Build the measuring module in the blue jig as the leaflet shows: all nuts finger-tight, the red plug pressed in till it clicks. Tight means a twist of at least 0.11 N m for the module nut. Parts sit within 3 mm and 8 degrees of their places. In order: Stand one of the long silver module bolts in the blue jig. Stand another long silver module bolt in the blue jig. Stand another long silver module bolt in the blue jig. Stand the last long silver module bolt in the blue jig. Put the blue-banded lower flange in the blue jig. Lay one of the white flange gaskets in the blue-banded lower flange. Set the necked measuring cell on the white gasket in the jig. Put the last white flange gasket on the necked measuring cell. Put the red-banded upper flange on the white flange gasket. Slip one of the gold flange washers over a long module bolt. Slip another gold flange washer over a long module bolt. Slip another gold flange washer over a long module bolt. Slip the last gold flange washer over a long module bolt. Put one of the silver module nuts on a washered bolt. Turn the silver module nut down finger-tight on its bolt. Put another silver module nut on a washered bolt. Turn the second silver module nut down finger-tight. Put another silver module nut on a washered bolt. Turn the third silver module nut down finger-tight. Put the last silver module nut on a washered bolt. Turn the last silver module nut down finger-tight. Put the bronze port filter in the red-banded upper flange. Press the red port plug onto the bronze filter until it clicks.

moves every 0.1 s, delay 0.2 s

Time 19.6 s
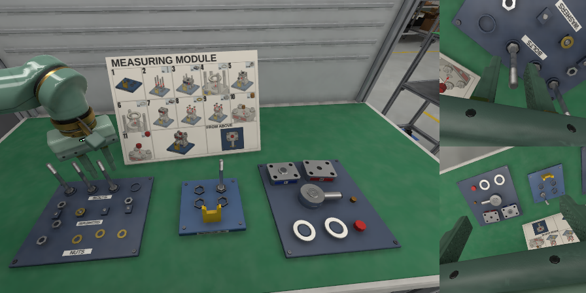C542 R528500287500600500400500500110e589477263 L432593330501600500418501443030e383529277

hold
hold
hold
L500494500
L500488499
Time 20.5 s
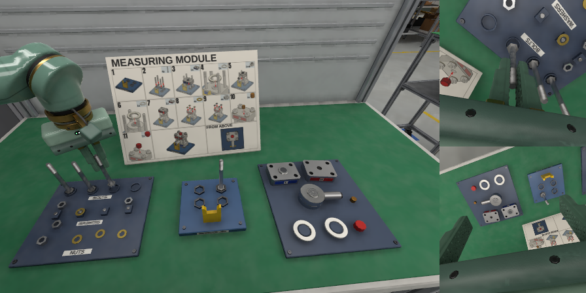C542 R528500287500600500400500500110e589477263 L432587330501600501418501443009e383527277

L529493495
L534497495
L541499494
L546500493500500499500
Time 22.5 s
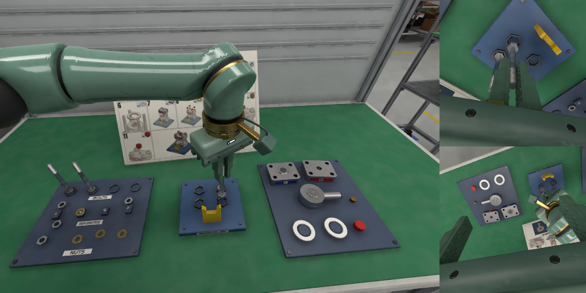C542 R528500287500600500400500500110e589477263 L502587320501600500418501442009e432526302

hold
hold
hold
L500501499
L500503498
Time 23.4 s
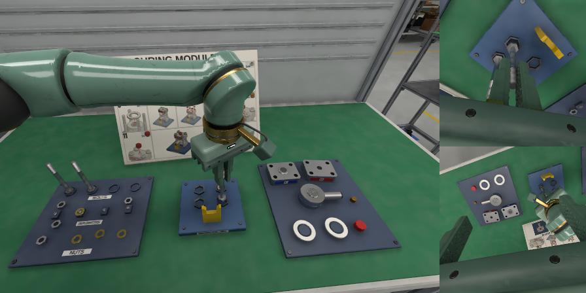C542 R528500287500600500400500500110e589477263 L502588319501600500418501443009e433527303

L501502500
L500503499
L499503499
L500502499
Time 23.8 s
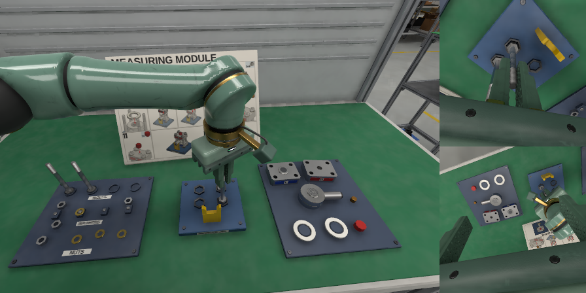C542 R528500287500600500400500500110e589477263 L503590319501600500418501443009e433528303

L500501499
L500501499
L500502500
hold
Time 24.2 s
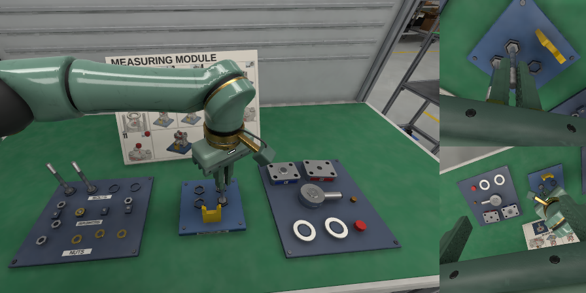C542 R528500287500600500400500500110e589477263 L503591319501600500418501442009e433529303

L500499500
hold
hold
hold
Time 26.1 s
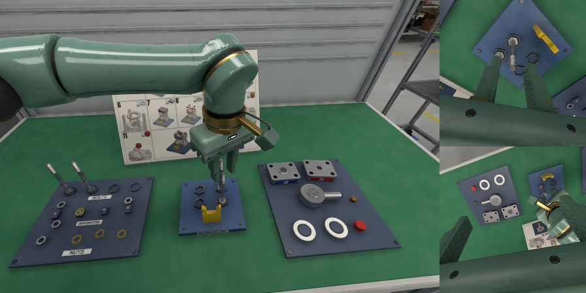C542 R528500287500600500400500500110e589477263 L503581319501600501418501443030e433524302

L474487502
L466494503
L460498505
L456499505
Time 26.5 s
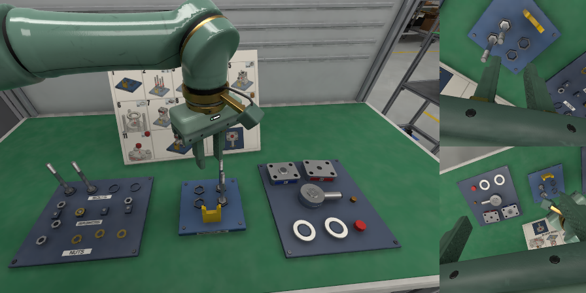C542 R528500287500600500400500500110e589477263 L494573320501600500418501443030e426518300

L453500505
L452500504
L451500504500499501500
L451500504
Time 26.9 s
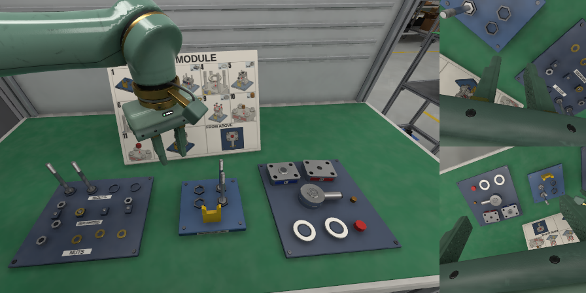C542 R528500287500600500400500500110e589477263 L475573322502600501418502443030e410518294

L451500505
L451499505
L450498505
L450499506
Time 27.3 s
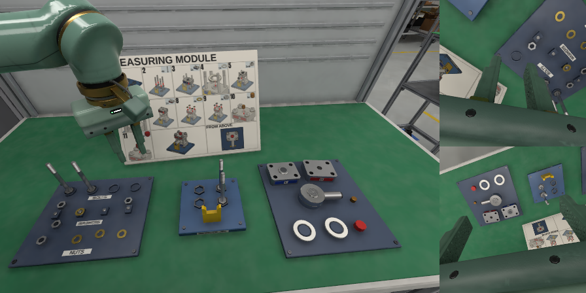C542 R528500287500600500400500500110e589477263 L454573324501600501419502442030e395518285

L451500508
L454500507
L458501504
L465507503
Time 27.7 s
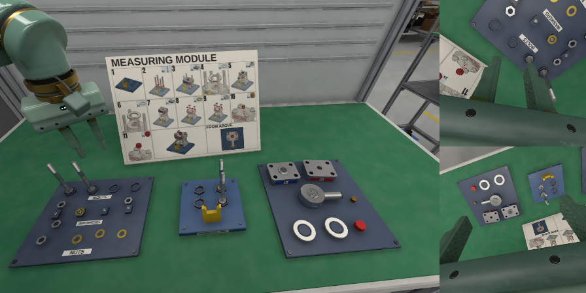C542 R528500287500600500400500500110e589477263 L432573327501600501419501442030e384520276

L472514503
L483523502
L493529500
L498529499
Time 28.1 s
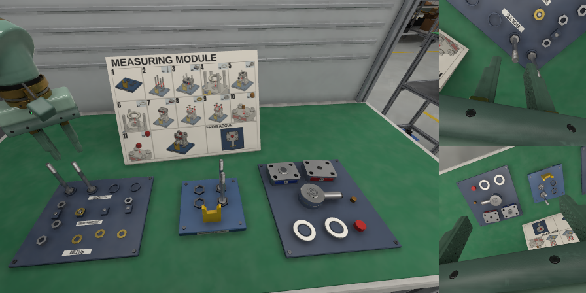C542 R528500287500600500400500500110e589477263 L418578329501600500419501442030e378523269

L500527499
L500520499
L500513499
L501506499
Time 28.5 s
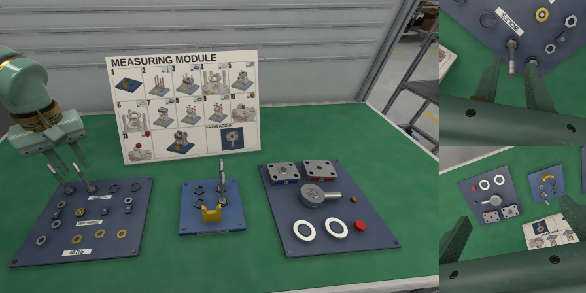C542 R528500287500600500400500500110e589477263 L417590329501600500419501442030e377528269

hold
L500499500
hold
L500499500500500500470
hold
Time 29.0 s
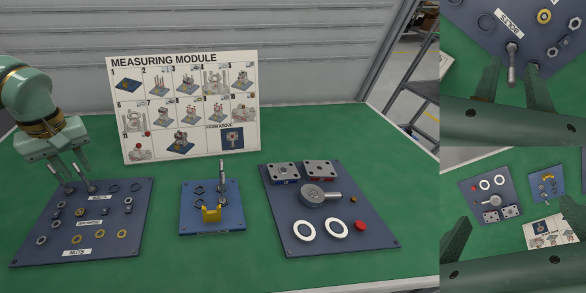C542 R528500287500600500400500500110e589477263 L417593329501600500419501442030e377530269

hold
L500500499
hold
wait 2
L500494499
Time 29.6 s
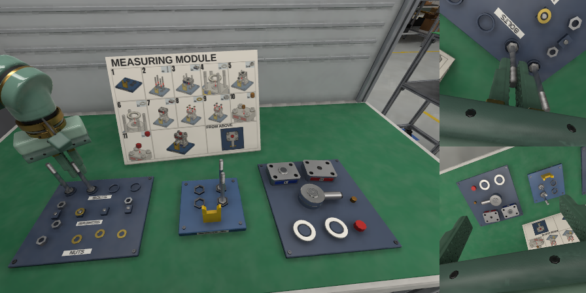C542 R528500287500600500400500500110e589477263 L417593329501600501419501442009e377530269

L500488499
L502481500500501500500
L506478500
L514481499
L522488498
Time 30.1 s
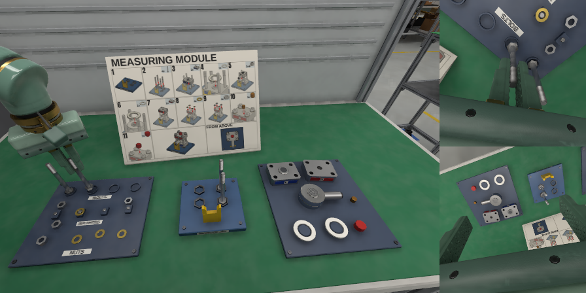C542 R528500287500600500400500500110e589477263 L418588328501600500418501442009e377528269

L530494499
L535499500
L540500501
L545500500
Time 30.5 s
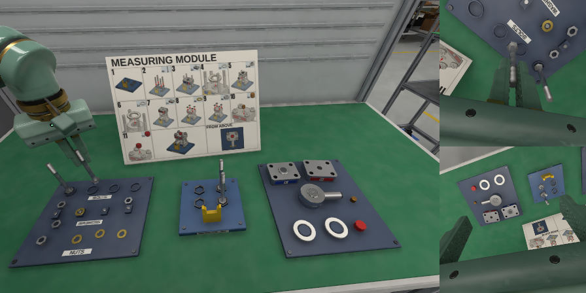C542 R528500287500600500400500500110e589477263 L426583328500600500418501443009e380525273

L548499499500501499500
L548498499
L548499499
L547499500
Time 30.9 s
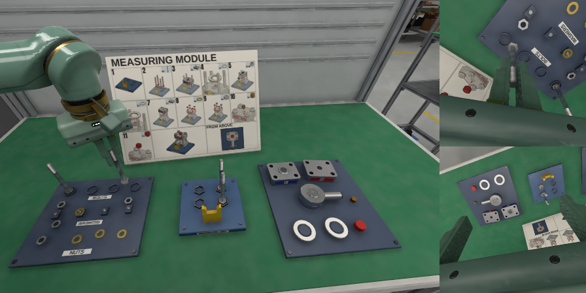C542 R528500287500600500400500500110e589477263 L445583328500600500418500443009e390524283

L547500500
L546500499500501500500
L542499498
L537499499
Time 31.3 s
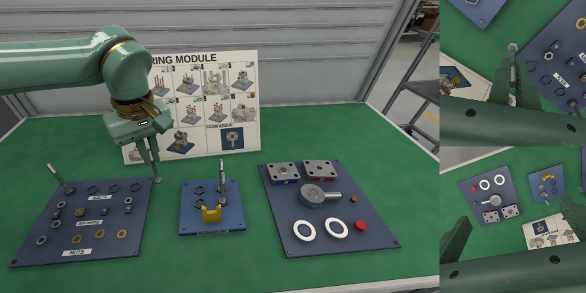C542 R528500287500600500400500500110e589477263 L466583328501600500418500443009e404523292

L530499499
L523500499
L517504499
L513508499
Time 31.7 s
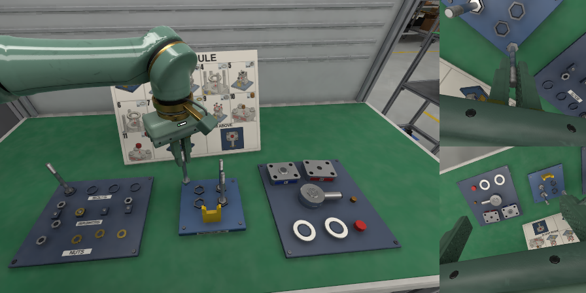C542 R528500287500600500400500500110e589477263 L482583328500600500417500444009e417523298

L507510500
L503510500
hold
L500501500
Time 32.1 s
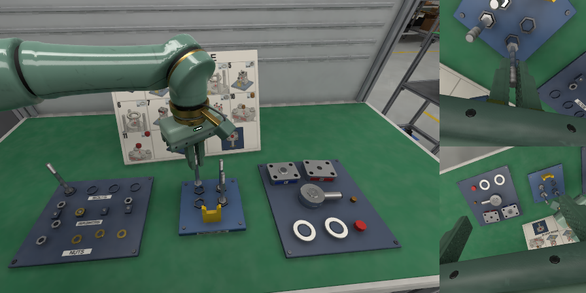C542 R528500287500600500400500500110e589477263 L488586328500600500417500444009e422525300

hold
hold
hold
L499502499
L499504499
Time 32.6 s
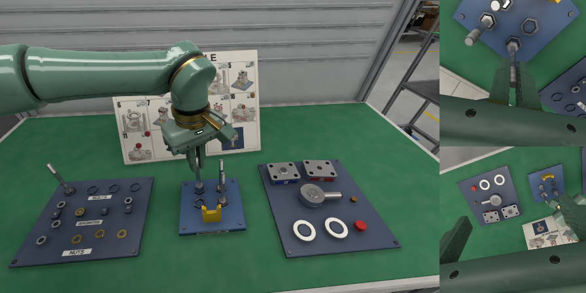C542 R528500287500600500400500500110e589477263 L488588328501600500417500444009e422526300

L499504499
L499503499
L500503499
L500503500
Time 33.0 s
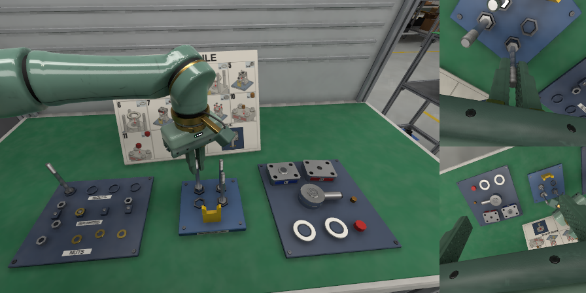C542 R528500287500600500400500500110e589477263 L487589328501600500417500444009e422527300

L500503500
L500503500
L500499500
hold
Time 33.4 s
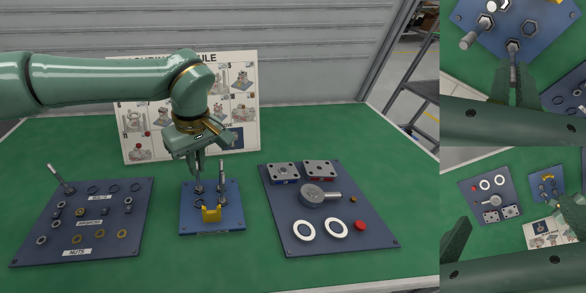C542 R528500287500600500400500500110e589477263 L487590328501600499417500444009e421528301

hold
hold
hold
hold
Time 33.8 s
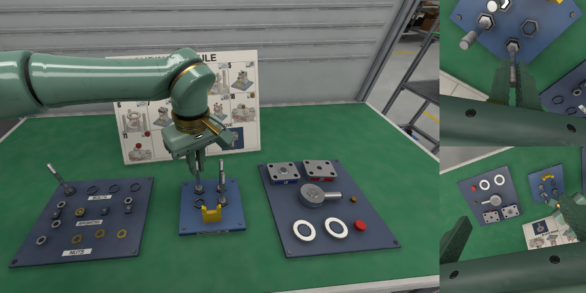C542 R528500287500600500400500500110e589477263 L488590328501600500417500444009e422527301

hold
L500499499
hold
L500500499
L500501499
L500502499
hold
L500501500
L500501500
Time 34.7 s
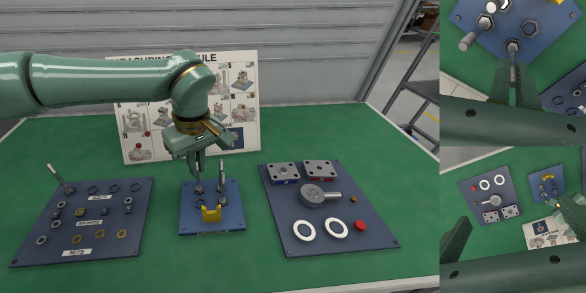C542 R528500287500600500400500500110e589477263 L488591328501600500417500444009e422528301

L500501500
L500501499
L500502499
L500503500
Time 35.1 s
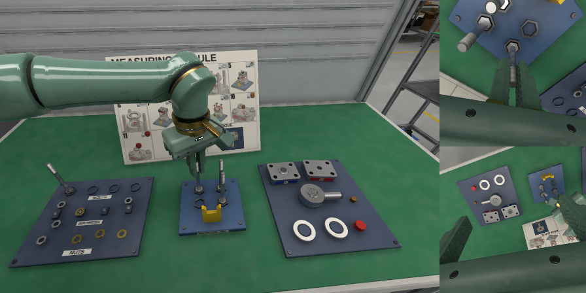C542 R528500287500600500400500500110e589477263 L488591328501600500417500444009e422528301

L500499500500500500500
hold
hold
hold
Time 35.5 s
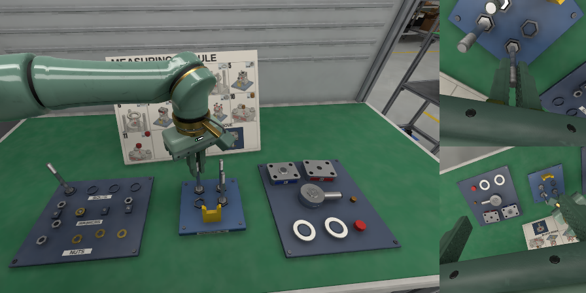C542 R528500287500600500400500500110e589477263 L488591328501600500417500444009e422528301

hold
hold
L500500499500500500521
hold
hold
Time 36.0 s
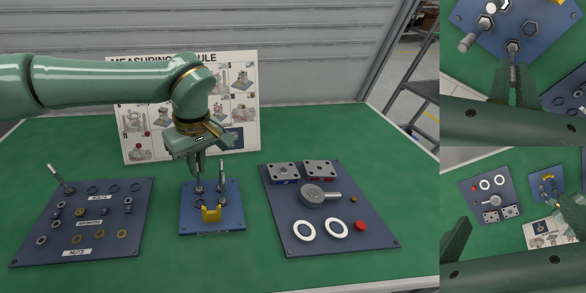C542 R528500287500600500400500500110e589477263 L488591328501600500417501444009e422528301

L500499500
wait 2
L500494499
L500487499
L500479499
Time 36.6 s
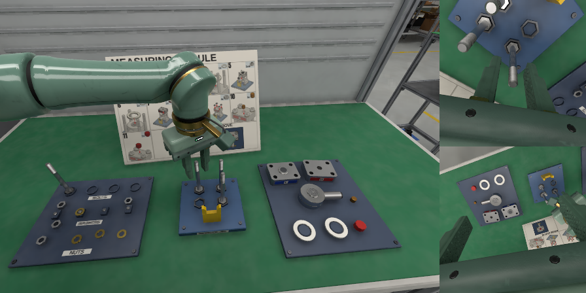C542 R528500287500600500400500500110e589477263 L488591328501600500417501444030e422528301

L499473500500499500500
L497470500
L493471499500499500500
L483478499
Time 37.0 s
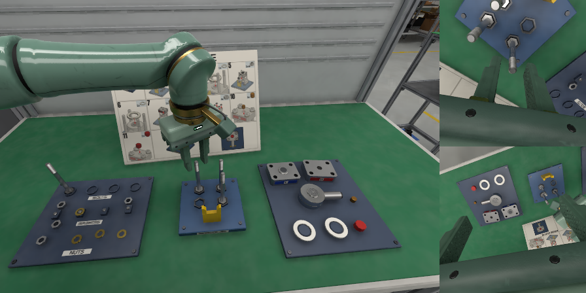C542 R528500287500600500400500500110e589477263 L487583328501600500418501443030e422523300

L473487499
L465495499
L460499499
L456500499
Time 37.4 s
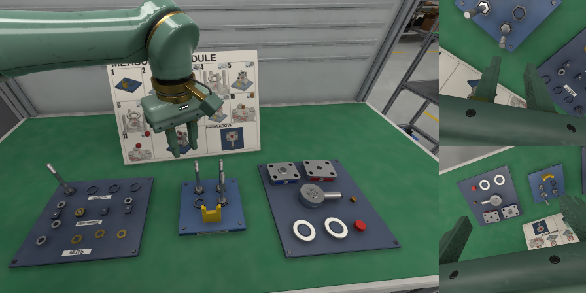C542 R528500287500600500400500500110e589477263 L480574328501600500418501443030e416518296

L453500500
L452499500
L452499499
L452499499
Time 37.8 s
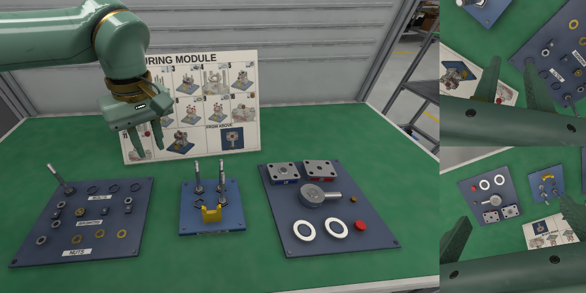C542 R528500287500600500400500500110e589477263 L462574328501600500418501443030e401518289

L451500499
L451499500
L450499500
L450499499
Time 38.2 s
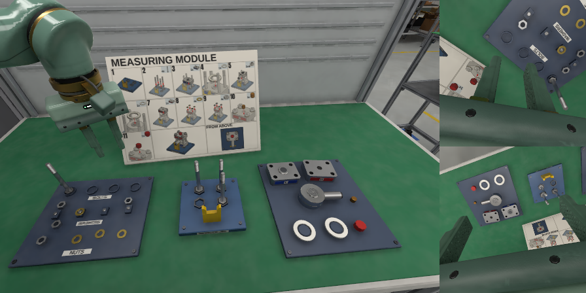C542 R528500287500600500400500500110e589477263 L441573328501600500418501443030e388519279

L451499499
L455499500
L460501501
L467508501
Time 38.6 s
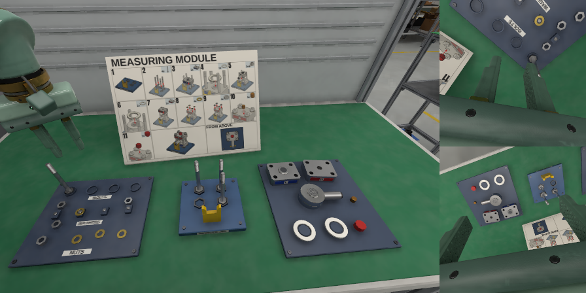C542 R528500287500600500400500500110e589477263 L420573327501600500418501443030e378521268

L474516501
L485524500
L495528500
L500529499
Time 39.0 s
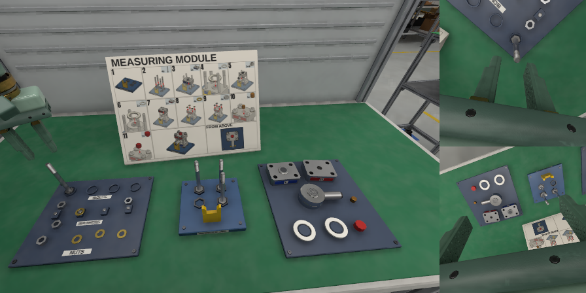C542 R528500287500600500400500500110e589477263 L405577328501600500418501443030e374524263

L501527499
L500520499501500500500
L500513499
L500506499
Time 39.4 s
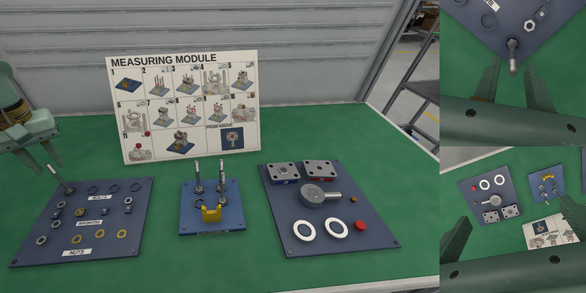C542 R528500287500600500400500500110e589477263 L404589328501600500418500443030e373529263

hold
hold
L500499499500500500470
hold
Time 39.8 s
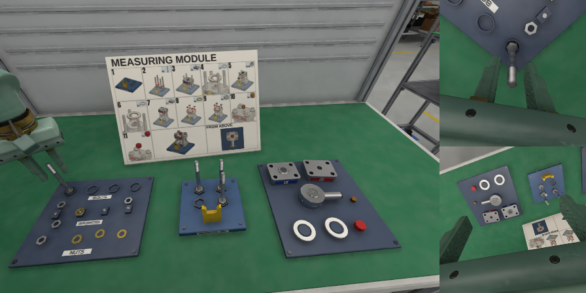C542 R528500287500600500400500500110e589477263 L404593328501600500418501443030e373530263

hold
hold
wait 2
L501494500
L501488500
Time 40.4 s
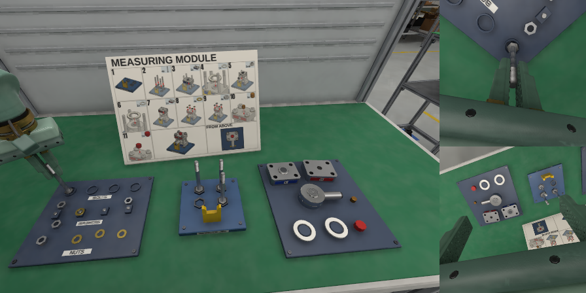C542 R528500287500600500400500500110e589477263 L404593327501600500418501443009e373530263

L503481499
L506477498
L515480497500499500500
L524487497
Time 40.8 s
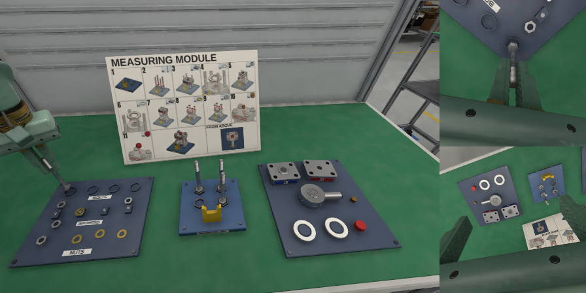C542 R528500287500600500400500500110e589477263 L405587327501600501418501443009e373529262

L532494497
L537498497
L543500495
L548500494500499500500
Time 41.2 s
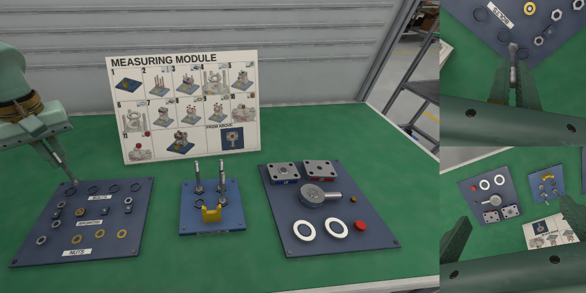C542 R528500287500600500400500500110e589477263 L416582326500600501419501442009e375526265

L549500494
L548500495500499499500
L547499495
L548499496
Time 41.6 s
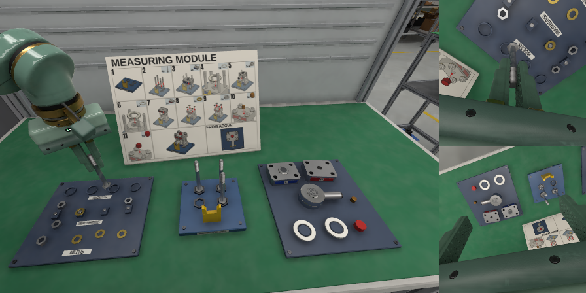C542 R528500287500600500400500500110e589477263 L436583324500600500419500441009e382525275

L550499495500499499500
L551500495
L550499495
L548499495
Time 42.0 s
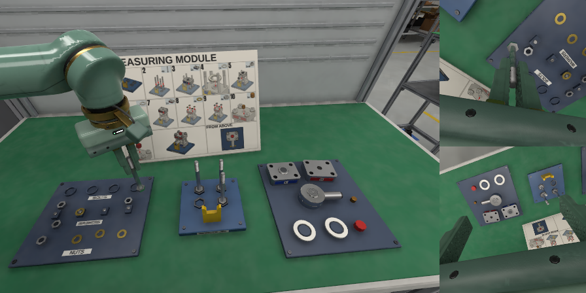C542 R528500287500600500400500500110e589477263 L457583322500600500420501440009e393524285

L544499495500499500500
L540500496
L533499497
L526500497
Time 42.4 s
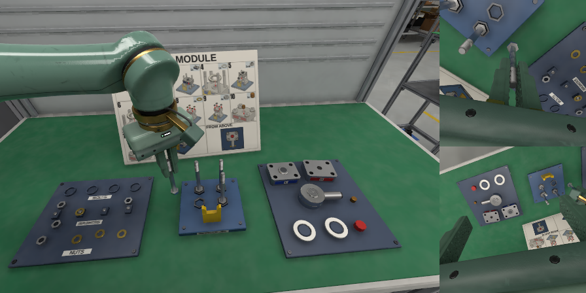C542 R528500287500600500400500500110e589477263 L477583320500600500421500439009e408523295

L519504497
L514508498
L507510499
L503510499
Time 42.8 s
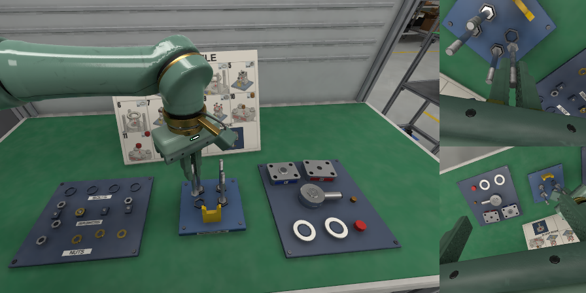C542 R528500287500600500400500500110e589477263 L487584319500600500421500439009e418524299

L500506499
hold
hold
hold
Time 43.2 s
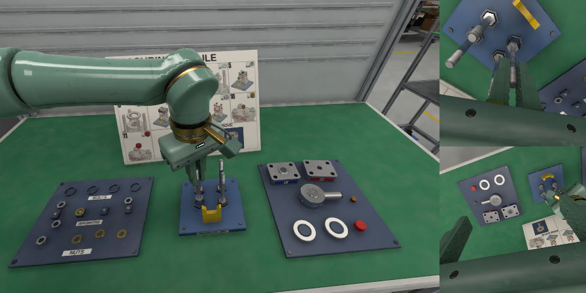C542 R528500287500600500400500500110e589477263 L489588319501600500421500439009e420526300

L500500499
L500502498500501500500
L500504497500502500500
L500504498500502500500
L500504498500502500500
L500503498
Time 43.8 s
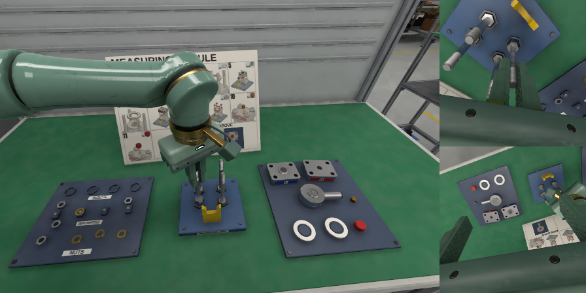C542 R528500287500600500400500500110e589477263 L489589318500600500420500440009e420527300

L500503499
L500502499
L500502499
L500502499
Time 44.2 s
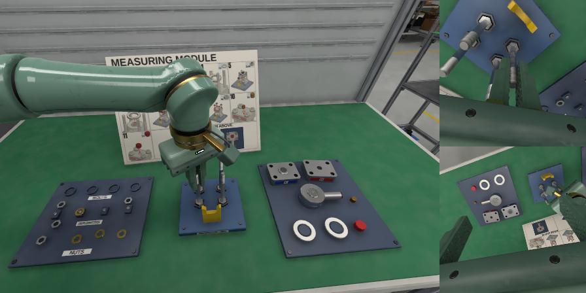C542 R528500287500600500400500500110e589477263 L489590318500600500419500442009e419527300

L500502500
L500501500
L500502499
hold
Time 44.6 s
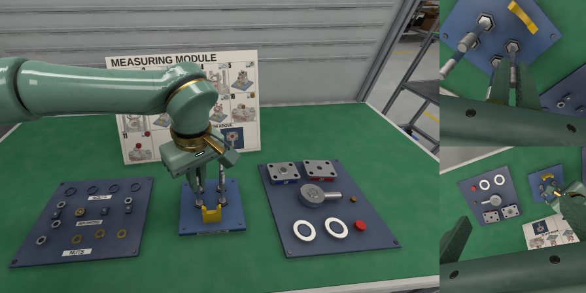C542 R528500287500600500400500500110e589477263 L489591318501600500419500442009e420528300

L500499500
hold
hold
hold
